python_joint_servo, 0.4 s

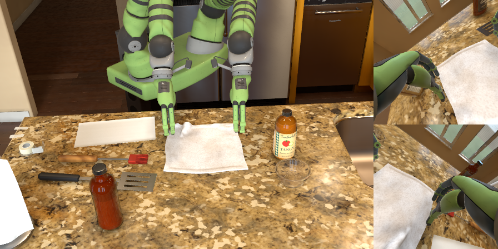R joints -56 33 -89 129 31 5 -8, 504 -455 89, 0 0 -100, 70 -71 0, 51, tips 15 8 146, 24 74 144, 6 75 144. L joints -34 66 15 60 -40 36 16, 659 -303 90, 0 0 -100, -70 71 0, 52, tips 15 -8 146, 23 -75 144, 6 -74 144. Torso joints 499. Camera 1410 -1212 878, -61 56 -56, 70 71 -6
right.servo_j([-0.982, 0.581, -1.556, 2.250, 0.543, 0.088, -0.131])
right.gripper.move(0.051)
right.move_thumb(0.015, 0.008, 0.146)
right.move_index(0.024, 0.074, 0.144)
right.move_middle(0.006, 0.075, 0.144)
left.servo_j([-0.591, 1.150, 0.262, 1.040, -0.704, 0.634, 0.283])
left.gripper.move(0.052)
left.move_thumb(0.015, -0.008, 0.146)
left.move_index(0.023, -0.075, 0.144)
left.move_middle(0.006, -0.074, 0.144)
torso.move(0.499)

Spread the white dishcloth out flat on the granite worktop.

right.servo_j([-0.767, 0.542, -1.303, 2.315, 0.547, -0.113, -0.117])
right.gripper.move(0.052)
right.move_index(0.023, 0.074, 0.144)
left.servo_j([-0.592, 1.190, 0.211, 1.115, -0.733, 0.504, 0.328])
left.move_middle(0.006, -0.075, 0.144)
